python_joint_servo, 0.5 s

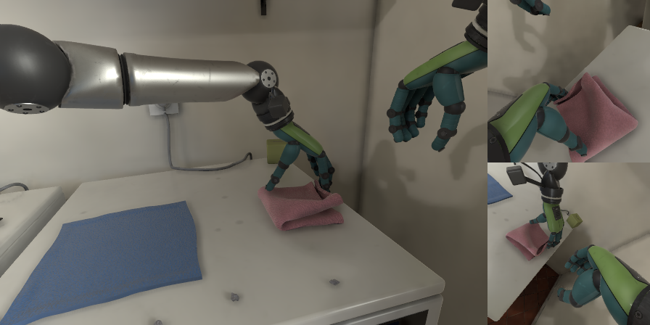R joints 77 19 -67 52 88 -63 -30, 723 -84 157, 0 1 -100, 56 83 1, 42, tips 15 18 124, 21 76 125, 4 75 125, -13 76 122, -27 78 109. L joints 71 15 -72 43 80 -59 -28, 717 108 37, -8 14 -99, -63 76 16, 96, tips 15 12 123, 21 -106 124, 4 -106 126, -13 -107 121, -27 -102 104. Camera 254 -90 269, 77 55 -33, 56 -82 -6
right.servo_j([1.344, 0.337, -1.177, 0.901, 1.527, -1.103, -0.532])
right.gripper.move(0.042)
right.move_thumb(0.015, 0.018, 0.124)
right.move_index(0.021, 0.076, 0.125)
right.move_middle(0.004, 0.075, 0.125)
right.move_ring(-0.013, 0.076, 0.122)
right.move_little(-0.027, 0.078, 0.109)
left.servo_j([1.237, 0.263, -1.262, 0.755, 1.389, -1.030, -0.487])
left.gripper.move(0.096)
left.move_thumb(0.015, 0.012, 0.123)
left.move_index(0.021, -0.106, 0.124)
left.move_middle(0.004, -0.106, 0.126)
left.move_ring(-0.013, -0.107, 0.121)
left.move_little(-0.027, -0.102, 0.104)

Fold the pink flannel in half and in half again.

right.move_little(-0.028, 0.077, 0.109)
left.servo_j([1.237, 0.256, -1.256, 0.744, 1.390, -1.024, -0.495])
left.gripper.move(0.089)
left.move_thumb(0.015, 0.004, 0.125)
left.move_index(0.021, -0.101, 0.126)
left.move_middle(0.004, -0.101, 0.126)
left.move_ring(-0.013, -0.102, 0.121)
left.move_little(-0.028, -0.097, 0.107)
